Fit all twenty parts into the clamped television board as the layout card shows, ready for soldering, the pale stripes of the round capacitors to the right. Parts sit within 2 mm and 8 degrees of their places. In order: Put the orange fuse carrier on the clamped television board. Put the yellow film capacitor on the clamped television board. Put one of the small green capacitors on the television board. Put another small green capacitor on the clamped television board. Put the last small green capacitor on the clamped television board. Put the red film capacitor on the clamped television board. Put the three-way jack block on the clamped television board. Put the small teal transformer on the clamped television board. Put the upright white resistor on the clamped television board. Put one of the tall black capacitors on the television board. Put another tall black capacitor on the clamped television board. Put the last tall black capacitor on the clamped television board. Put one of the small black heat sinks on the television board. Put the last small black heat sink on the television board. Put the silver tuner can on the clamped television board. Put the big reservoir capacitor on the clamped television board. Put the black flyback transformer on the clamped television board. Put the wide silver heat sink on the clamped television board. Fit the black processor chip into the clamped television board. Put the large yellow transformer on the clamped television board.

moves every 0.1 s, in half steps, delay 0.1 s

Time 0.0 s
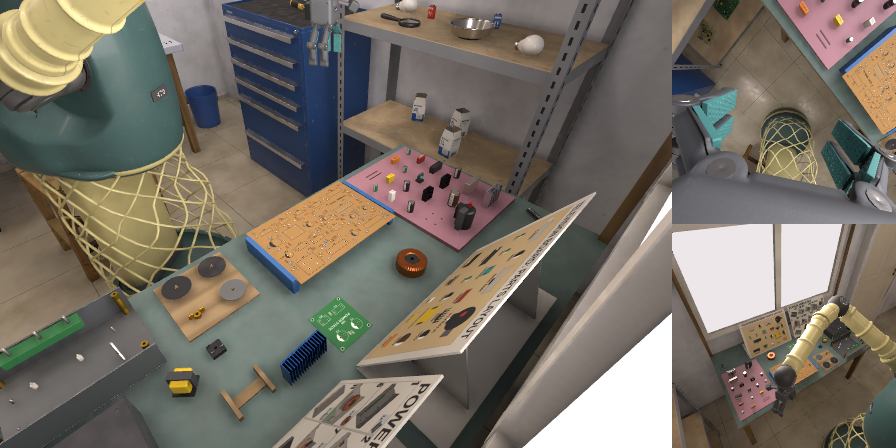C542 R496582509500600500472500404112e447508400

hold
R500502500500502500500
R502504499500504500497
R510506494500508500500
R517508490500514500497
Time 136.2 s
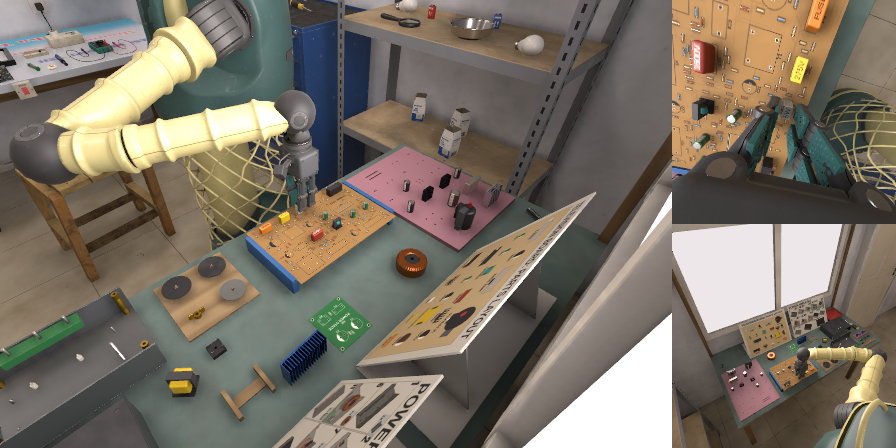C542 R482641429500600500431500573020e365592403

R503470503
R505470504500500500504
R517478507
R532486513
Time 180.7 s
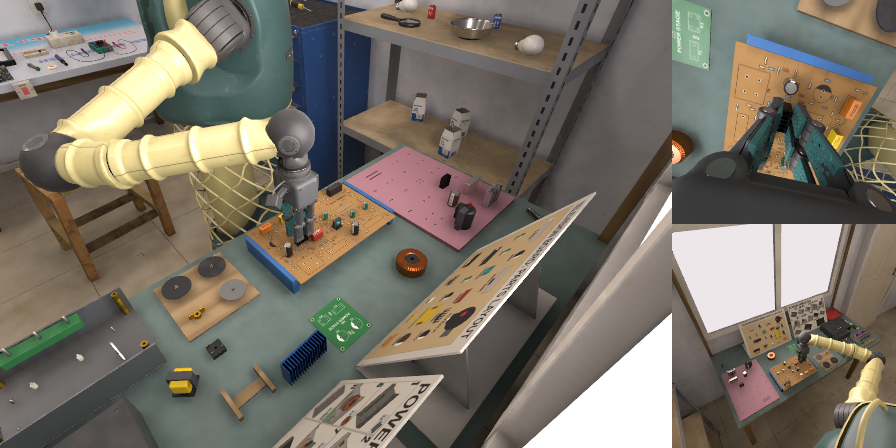C542 R483636397500600500431500573014e365598404

hold
R502500501
R502502499
hold
R500502500
hold
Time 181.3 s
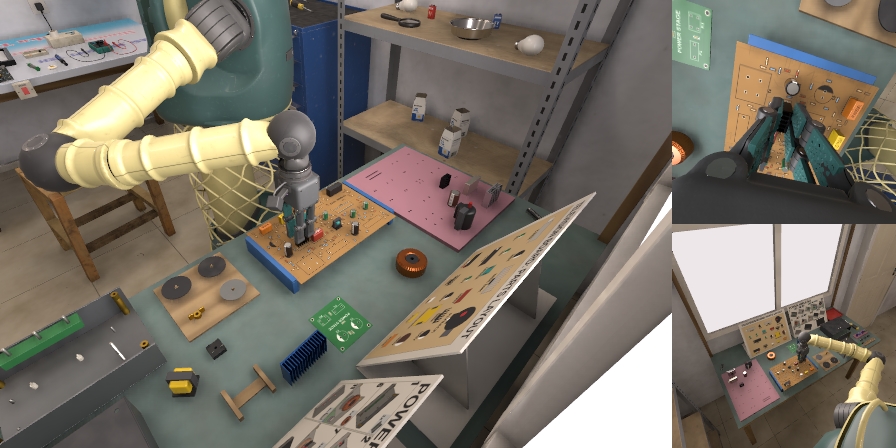C542 R484637397500600500431500573014e365598404

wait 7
R499500502
R499504502
R499506502
R499508502
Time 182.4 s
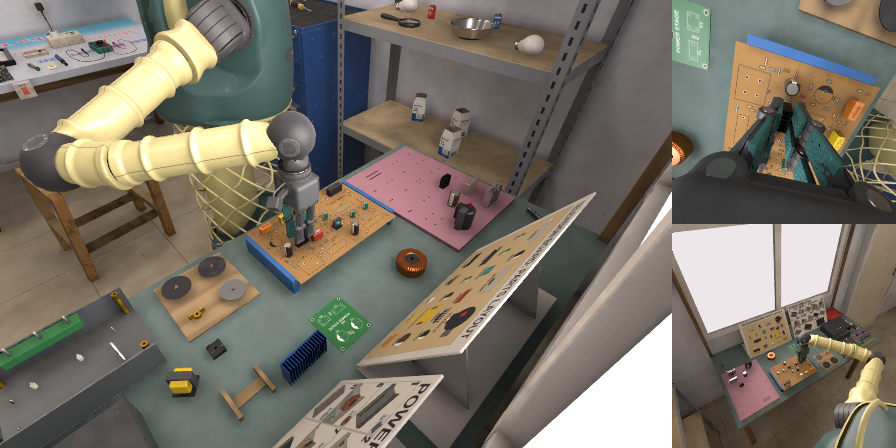C542 R483638397500600500431500573014e365598404

R499508502
R500510500
hold
hold
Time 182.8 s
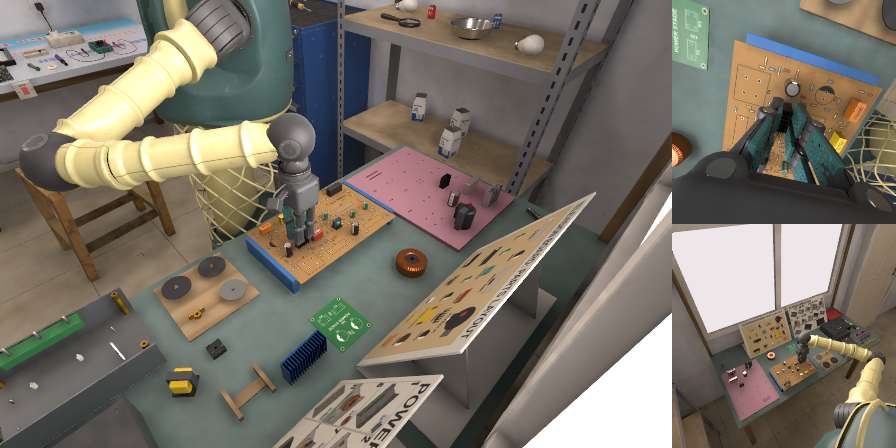C542 R483639397500600500431500572014e365598404

hold
hold
R499504502500500500514
R499504502500500500509
R500502500
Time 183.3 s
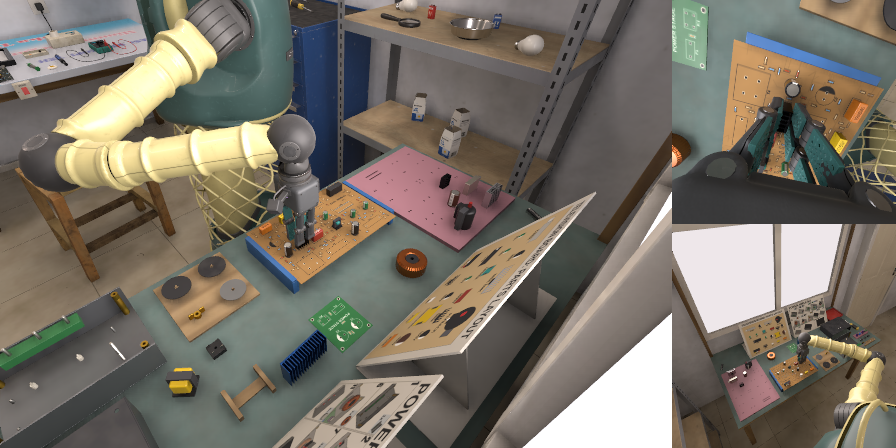C542 R483639397500600500431500572018e364598404

hold
hold
hold
R499490502
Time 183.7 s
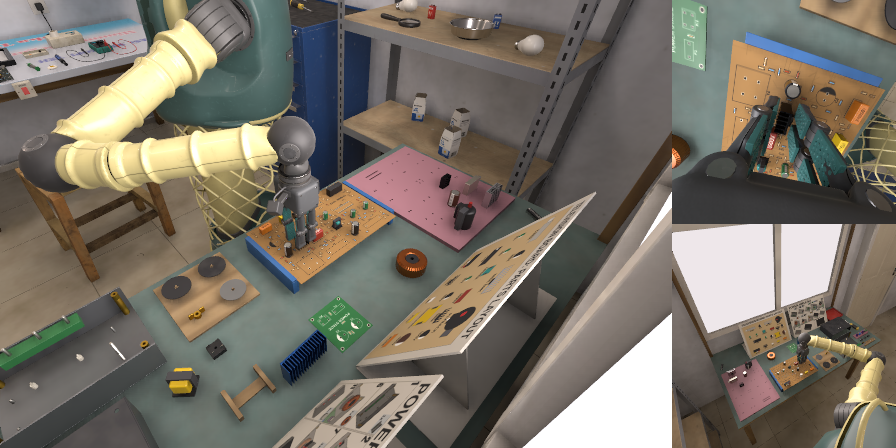C542 R483640397500600500431500572024e364598404

R499480502
R499474502
R501474502
R506474508
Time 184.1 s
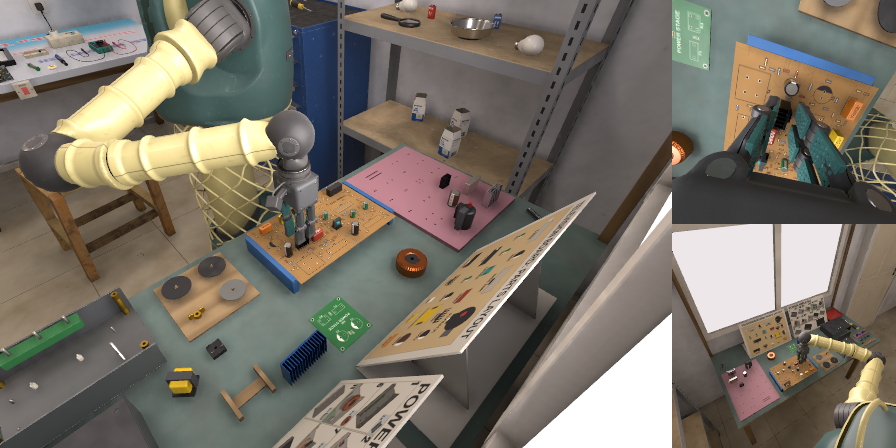C542 R483636397500600500431500573024e365598404

R517476515
R533484524
R549492532500500500504
R566498545
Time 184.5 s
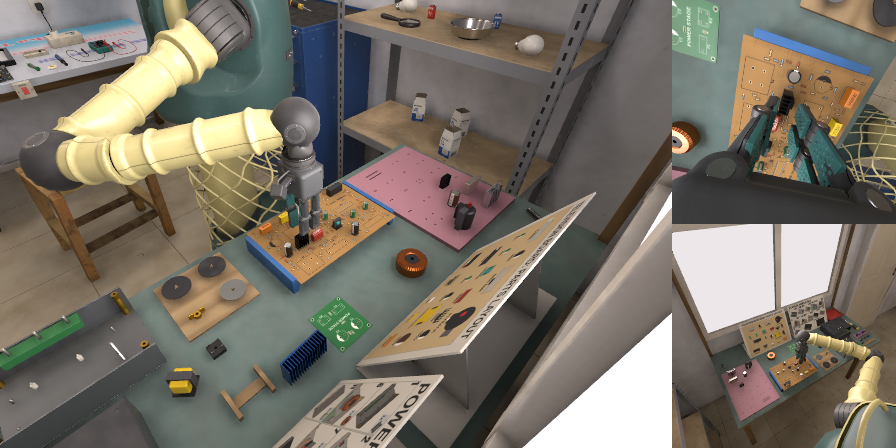C542 R487632400500600500431500572024e369595401

R578500557
R583500559
R586498557
R588498558
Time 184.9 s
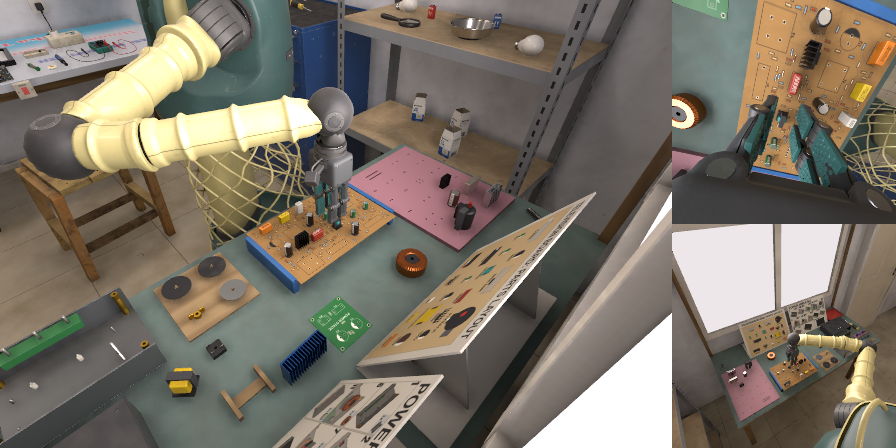C542 R503632411499600500431500572028e384582394

R589500560
R589500562
R588498564
R590496565
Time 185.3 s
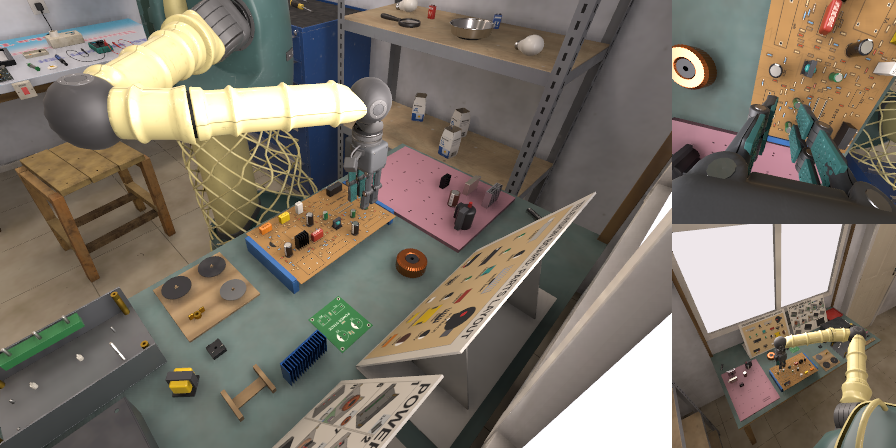C542 R522632423499600499431500573028e408562389

R590494563501500498505
R589496562e614446515
R589498562
R587498562
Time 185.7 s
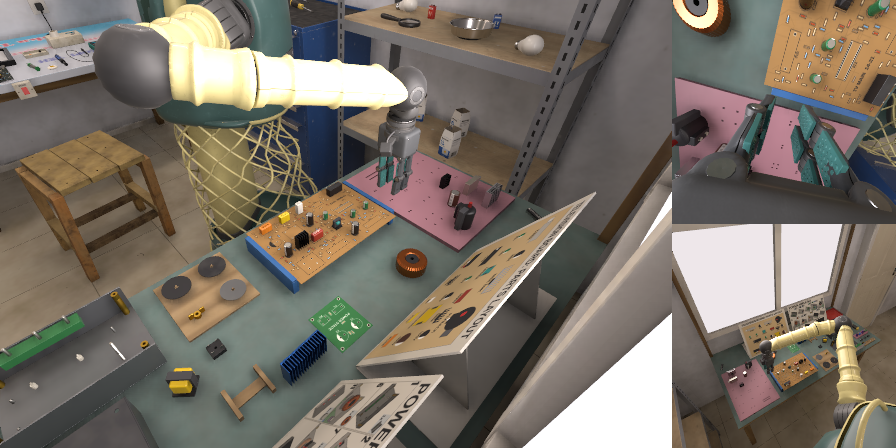C542 R541631437499600499431500573032e434546390

R587496560
R591498561
R592500557
R587500553501500498503
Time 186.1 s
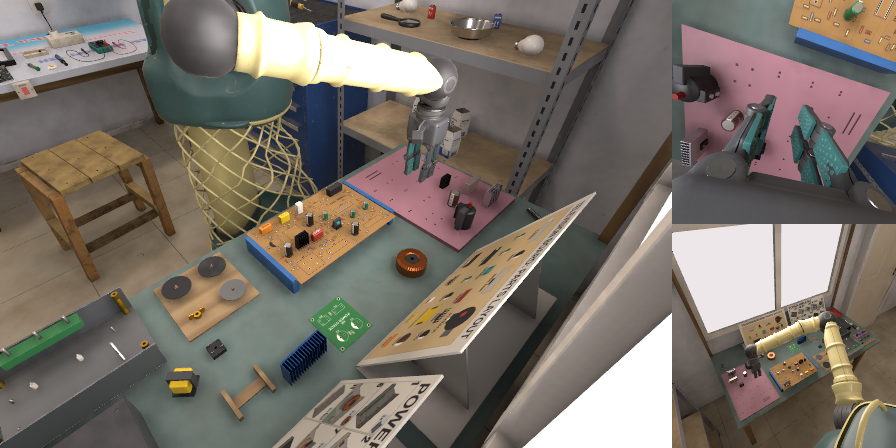C542 R559631450499600499431500573033e458537398

R577500551501500498503
R563504542501500498503
R549508532501500498497
R533512522
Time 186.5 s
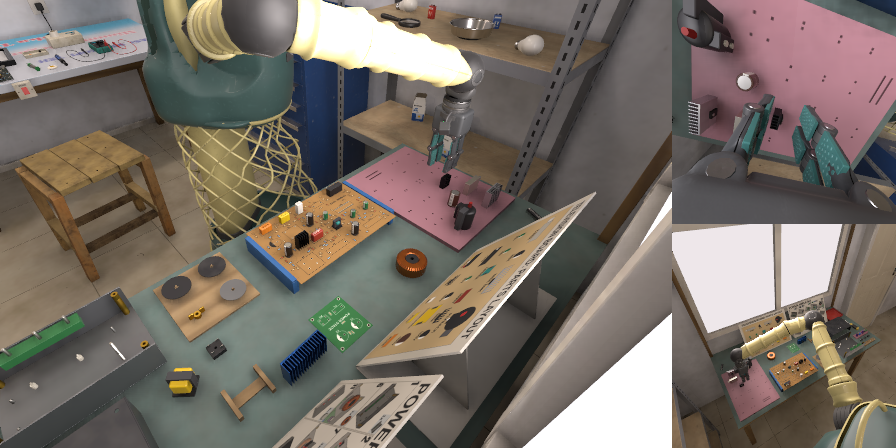C542 R576632460499600499431500573036e477534406

R519520514
R510532509e514520502
R507542506
R503536503
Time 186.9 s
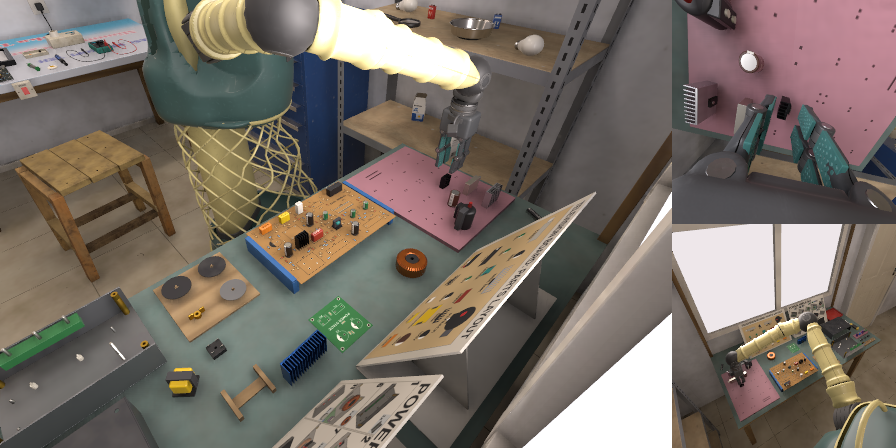C542 R581637464499600500431500573032e483536409

R499524502
R498510501
R500502500
hold
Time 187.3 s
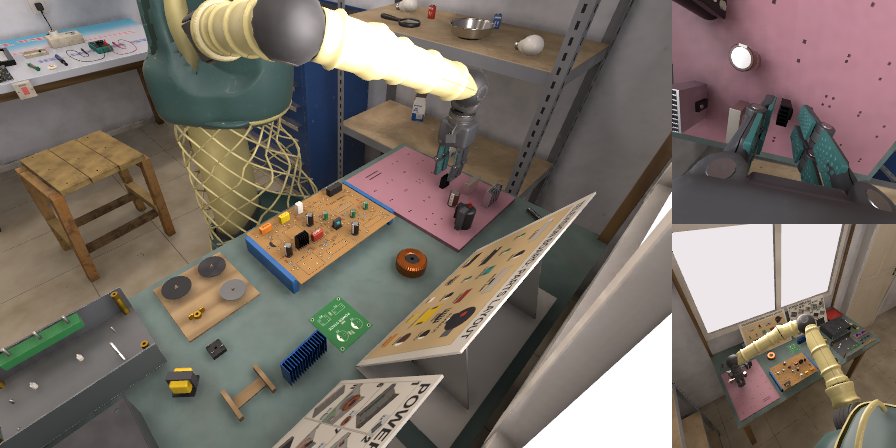C542 R581642464499600500431500573032e485538409

hold
hold
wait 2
R499504502500500500503
R498508501500500500494
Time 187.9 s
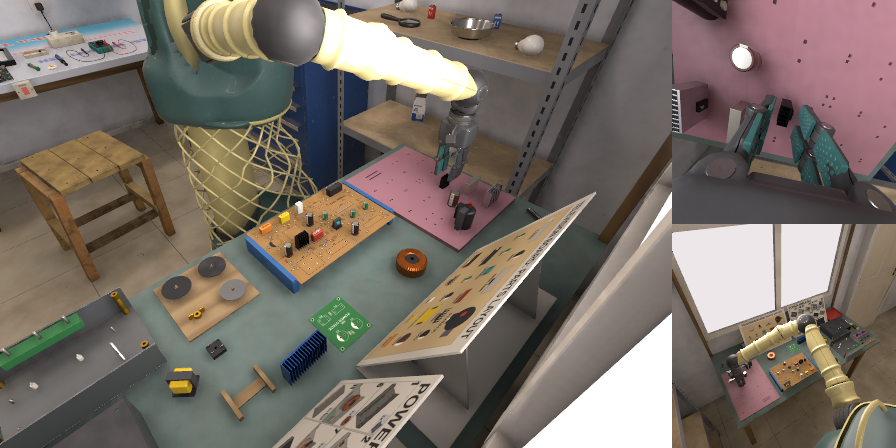C542 R582642464500600500431500573032e485538409

R498512501
R498514501501500498496
R499512502
R499508502
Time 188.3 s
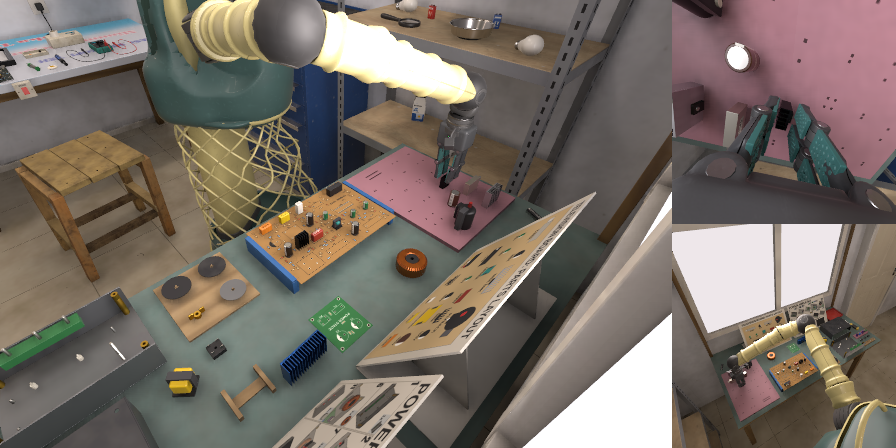C542 R581645464500600500431500573025e485539409

hold
hold
R499498502500500500484
hold
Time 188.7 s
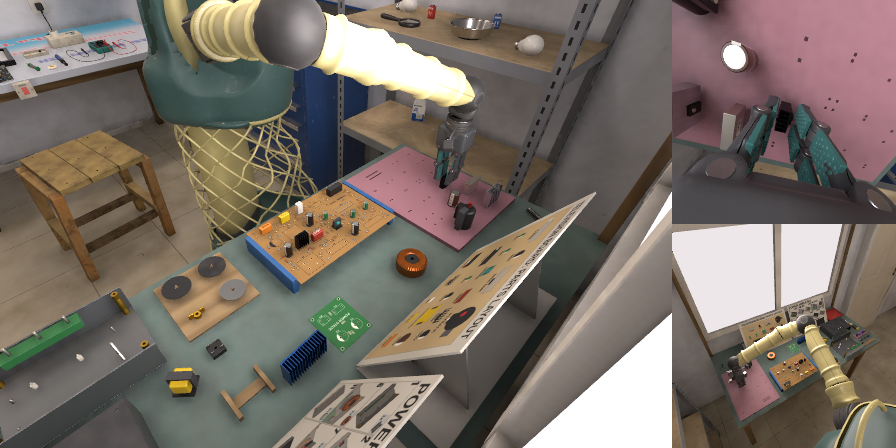C542 R581646464500600500431500573024e485540409

hold
R500500500
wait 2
R499492502
R500482500
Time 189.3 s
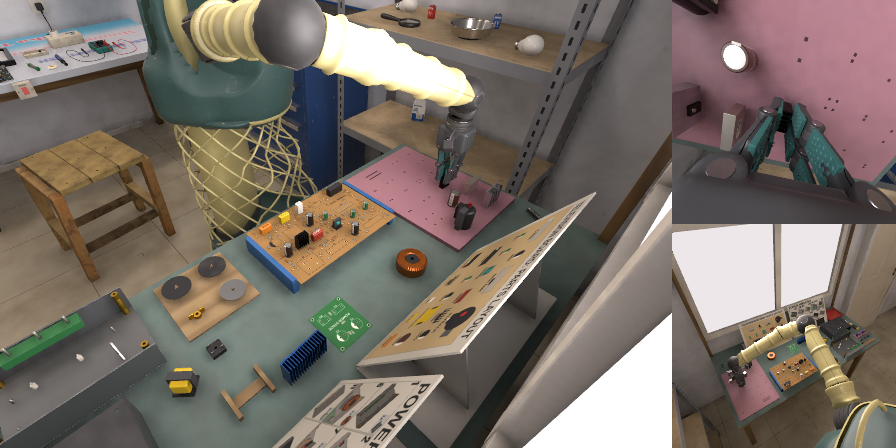C542 R581646464500600500431500573014e485540409

R500466500
R500454500
R498442499
R494438498
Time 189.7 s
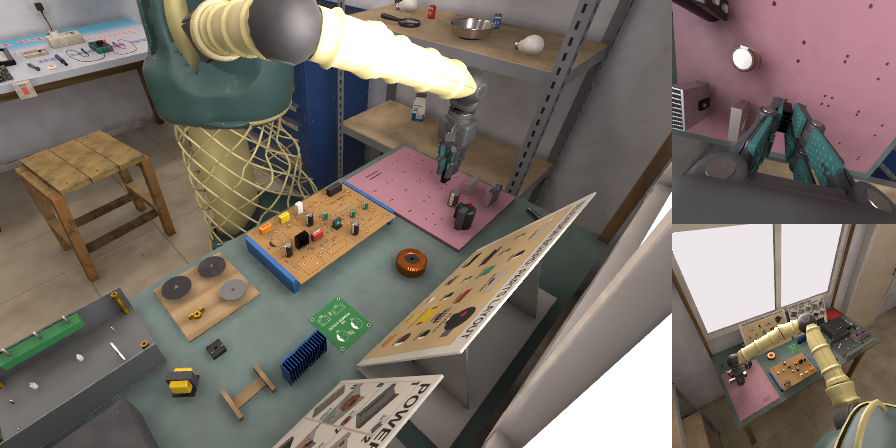C542 R581640464501600500431500573014e483537409

R483446495499500502500
R467460493
R450476486
R435488480
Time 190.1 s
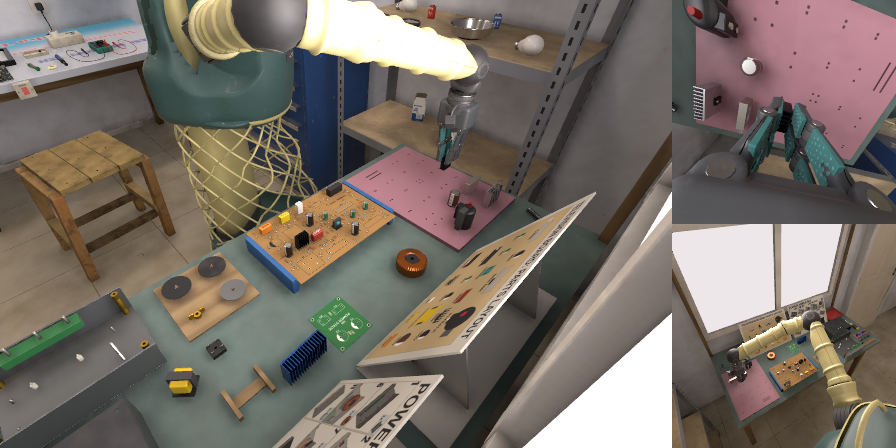C542 R577628463500600500431500573014e477533407

R420494475
R408498474
R404500471
R405500469e401534462
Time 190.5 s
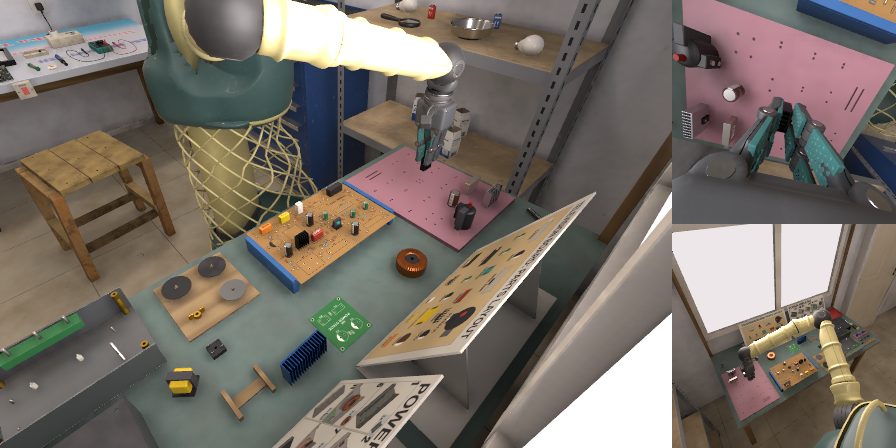C542 R561627458501600500431500573014e461534399

R405500469
R405498469
R404498471
R406498474
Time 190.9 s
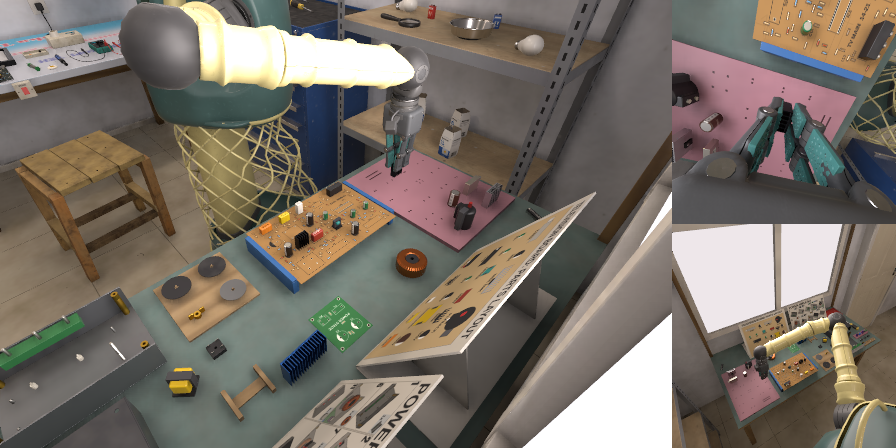C542 R540627451501600500431500573014e438542392

R406498472
R405500469
R403502469
R405502469
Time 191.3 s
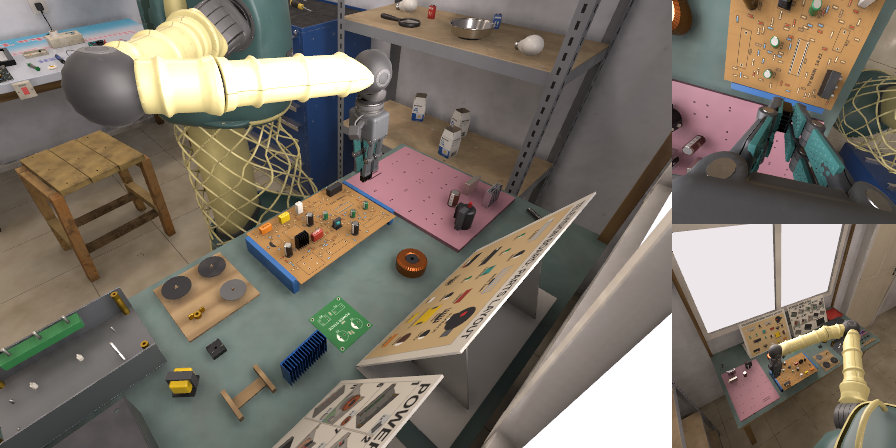C542 R520626445501600500431500573014e413557389

R411502471
R418502473
R433504479
R447508483e442552521
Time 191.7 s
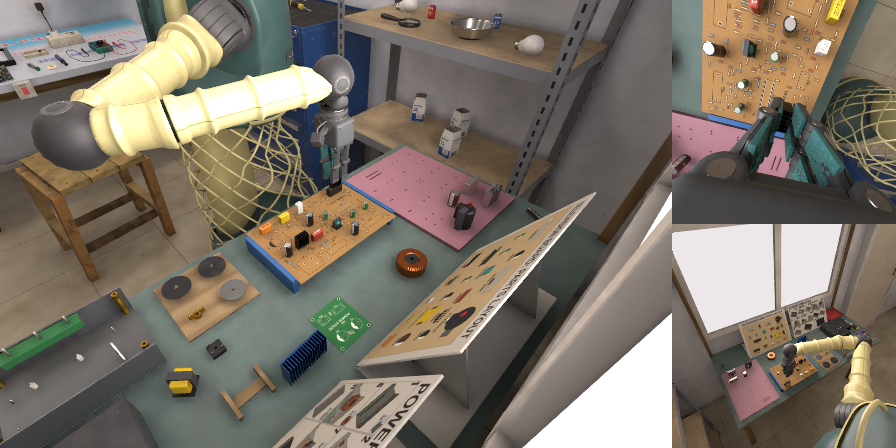C542 R500627438501600501431500572014e389579392

R464512488
R475518491
R487526496
R492536500
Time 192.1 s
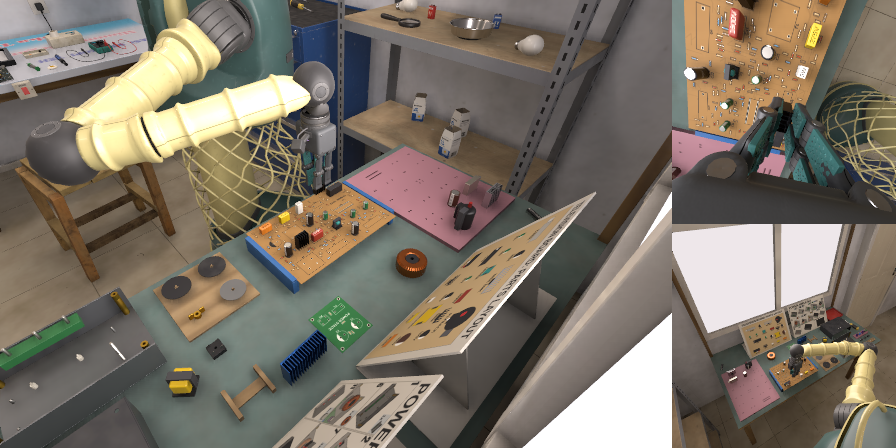C542 R492630435500600500431500573014e379588396

R496532499
R498522499
R500510500
hold
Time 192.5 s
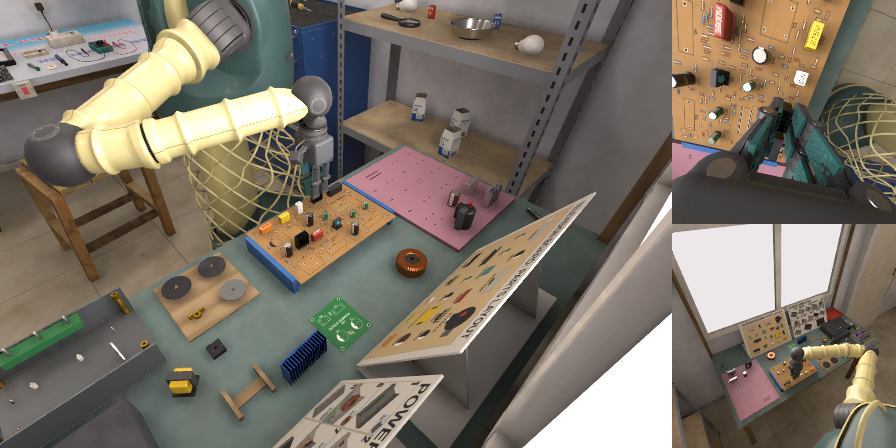C542 R490636435499600500431500573014e377590397

hold
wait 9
R501500502
R501502502
R501504502
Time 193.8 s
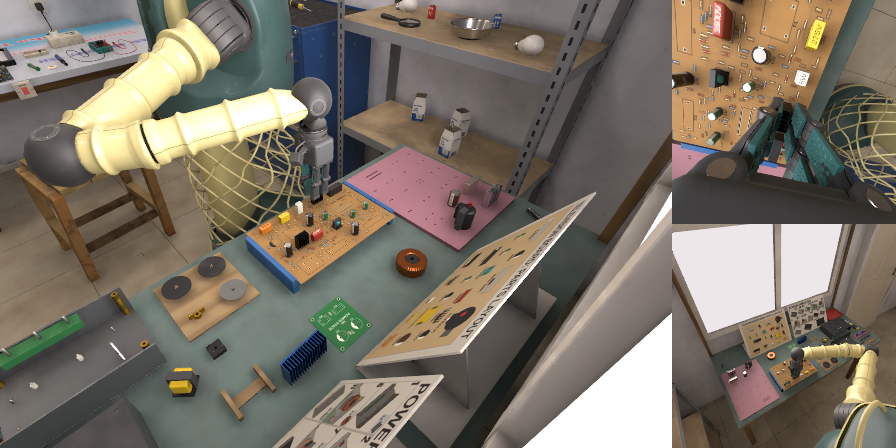C542 R490637435500600500431500573014e377590397

R499506502
R500506500
R500508500
R500508500
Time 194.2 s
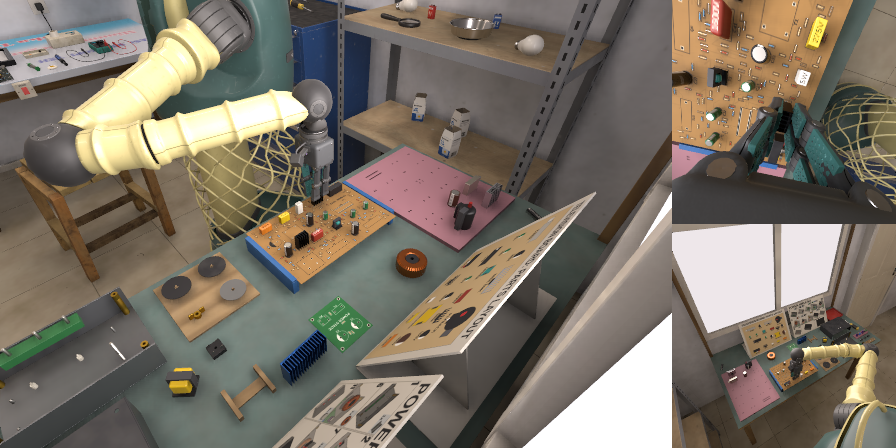C542 R491638435500600500431500572014e377589397

R499510502
hold
hold
hold
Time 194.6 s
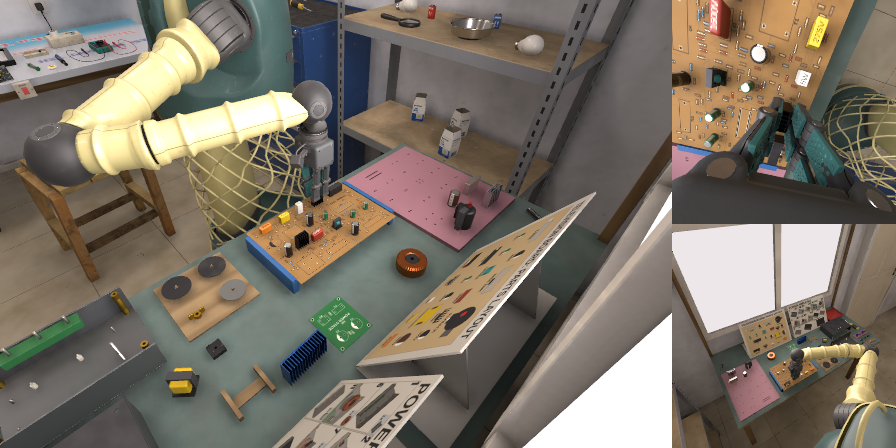C542 R491639435500600500431500572014e377589397

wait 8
R500506500
R500508500
R500510500
R500510500
hold
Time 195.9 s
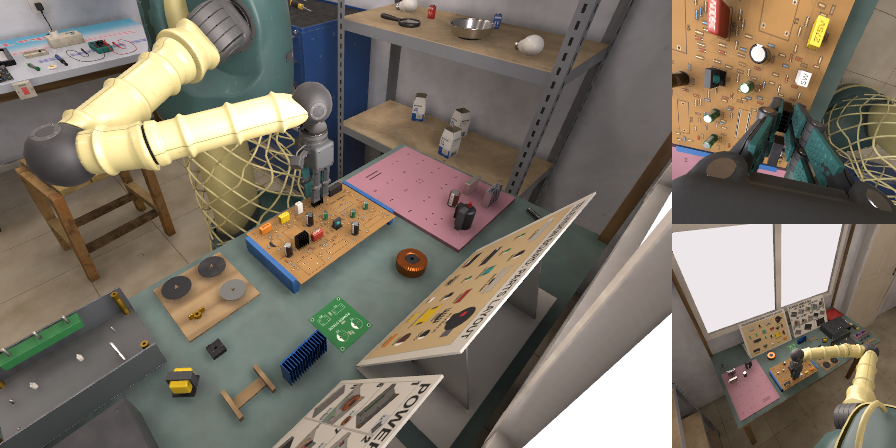C542 R491639435500600500431500572014e377590397

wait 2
R500504500
R500502500498502499514
R500500500498502499508
hold
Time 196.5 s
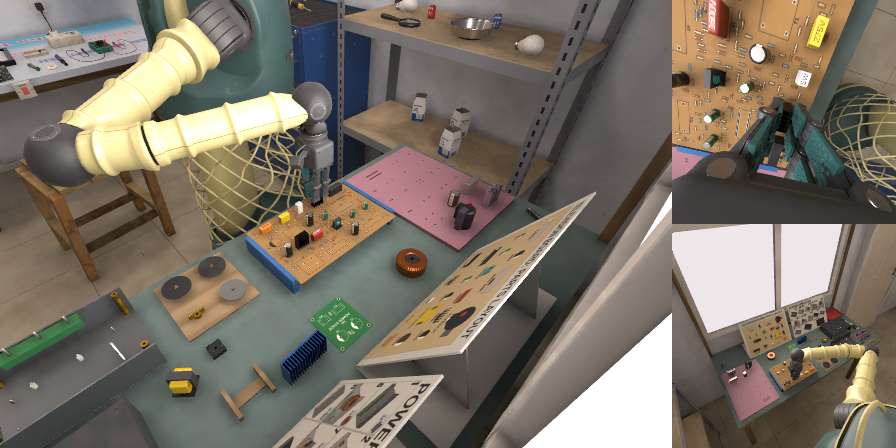C542 R491639435500600500431500573020e376590397

hold
hold
hold
R499492502
R499484502
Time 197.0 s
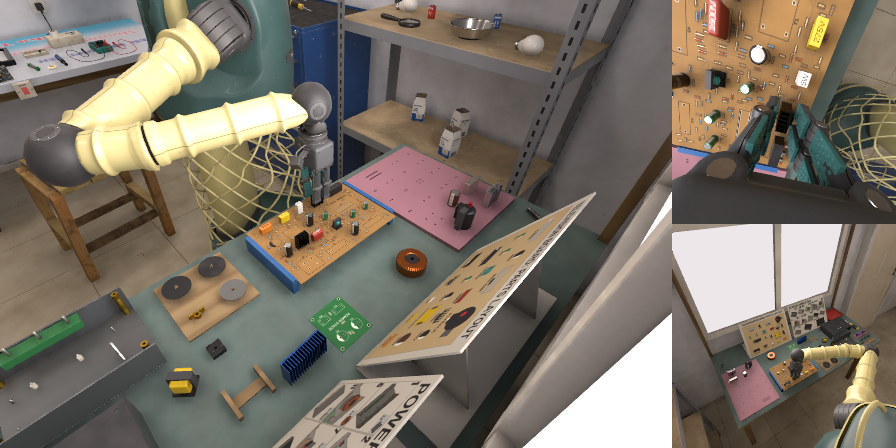C542 R490639435500600500432500573023e376590397

R499478502
R501474502500498500500
R507474504
R515478504500500500504
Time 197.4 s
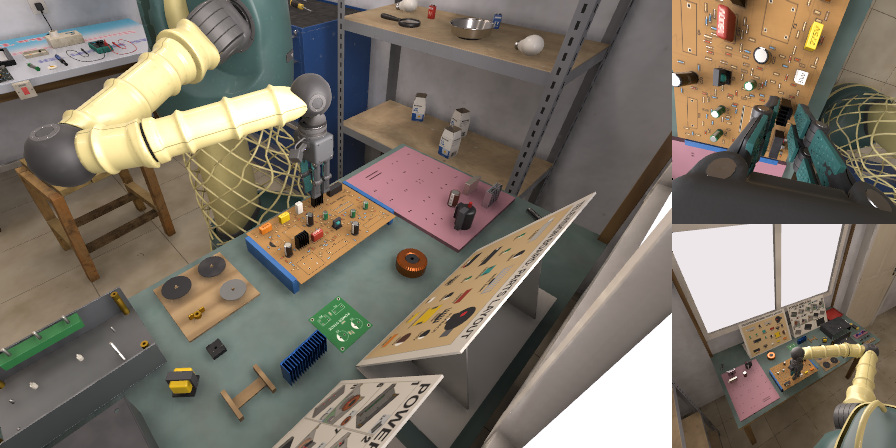C542 R491634435500600500431501572023e377590397

R531486507
R551492510499500502497
R571498514
R586500518
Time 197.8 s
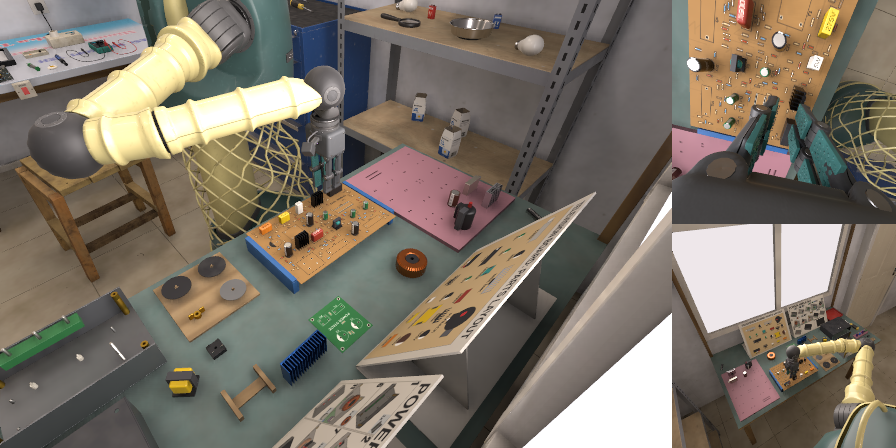C542 R499632437499600499431500573024e385582393

R594502522
R597500523501500498500
R597498523
R597496523501500498503
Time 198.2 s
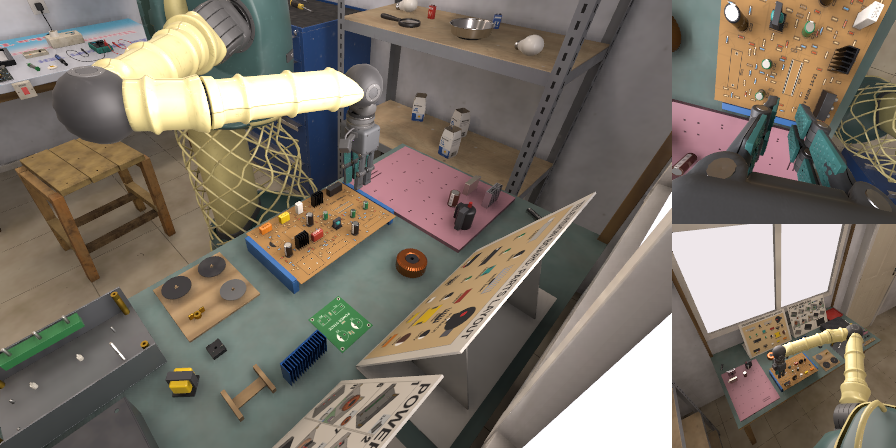C542 R519632441499600499431500573025e409562389

R597496523
R597496523
R600496522
R602496522e601466524
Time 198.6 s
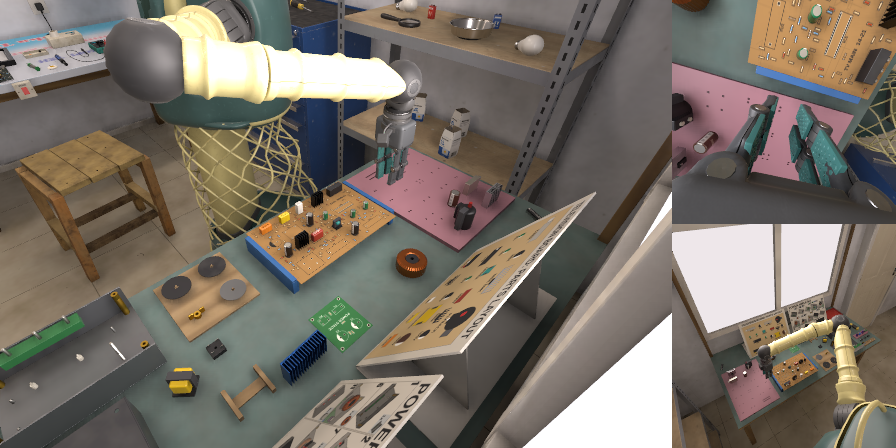C542 R540632446499600499431500573028e435546391

R599498524
R597500525501500496505
R597496525
R599496524501500498500
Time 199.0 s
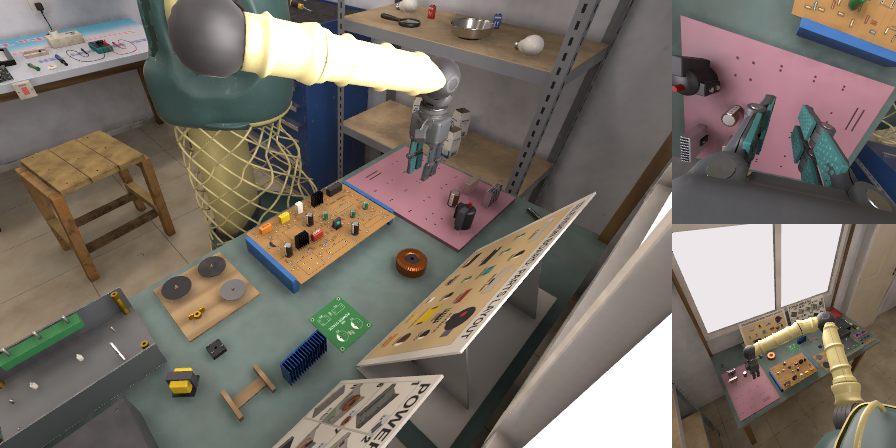C542 R562632451499600500431500573032e457538397

R600500522
R598502521
R590500519
R580498518501500498503
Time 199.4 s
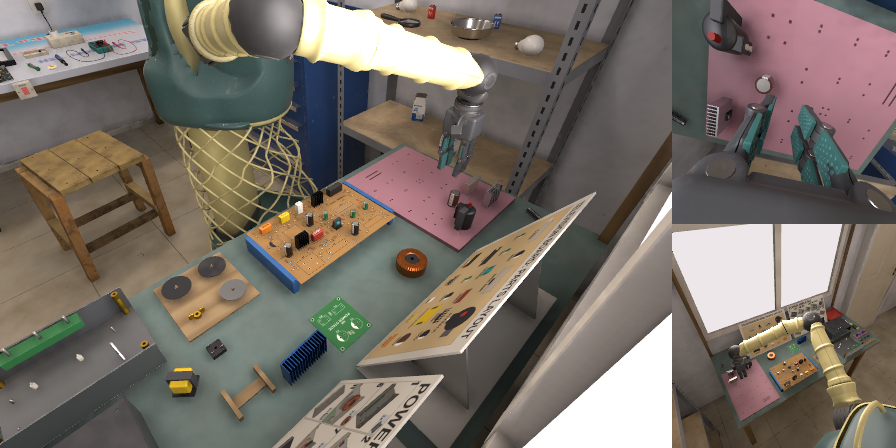C542 R583632455499600500431499573032e477535406

R565502514
R551508512
R535512508499500498497
R521518506
